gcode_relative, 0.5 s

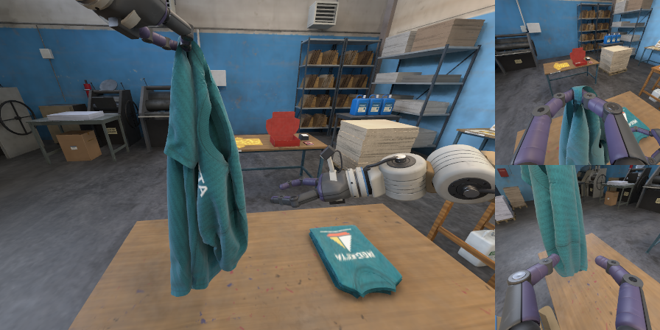R 462 -187 559, 54 76 -38, 79 -60 -8, 56, tips 0 -37 146, 0 36 147. L 520 8 867, 86 -45 -24, -47 -88 0, 0, tips 0 6 147, 0 -10 148. Base. Head -13 24. Camera 105 -22 804, 89 -20 -41, -22 -98 0

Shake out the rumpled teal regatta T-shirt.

T1 G91 G1 X-21.1 Y9.5 Z1.3 A-0.1 B2.1 C-9.1 S56.4
T2 G91 G1 X5.4 Y1.0 Z-0.9 A0.1 B-0.1 C12.9 S0.0
